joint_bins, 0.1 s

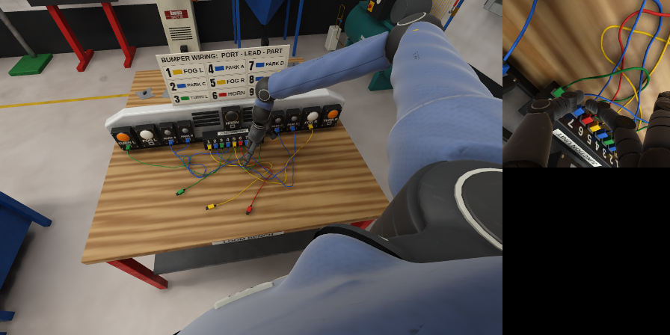R joints 85 56 -117 98 -51 -17 12, 762 -451 931, 22 -4 -97, -44 89 -14, 59, tips 0 -15 178, 15 124 157, -15 9 178. Torso joints 944. Base. Head -30 53. Camera 120 -48 1751, 52 -30 -80, -51 -86 0

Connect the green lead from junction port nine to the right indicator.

128 125 128 131 130 128 116 96 128 128 128 128 128 128 128 128 128 128 128 128 128 128 128
